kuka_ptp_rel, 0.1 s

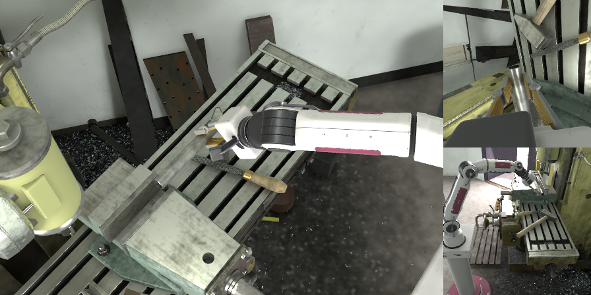R joints -25 22 78 -29 41 131, 694 212 1193, 72 -2 -69, -69 0 -72, 28. Camera 188 714 2173, 39 -42 -82, -79 -62 -6

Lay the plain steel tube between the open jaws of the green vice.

PTP_REL {A1 -1.96, A2 2.24, A3 -3.53, A4 -0.77, A5 2.10, A6 1.44}
GRIP(1.4)
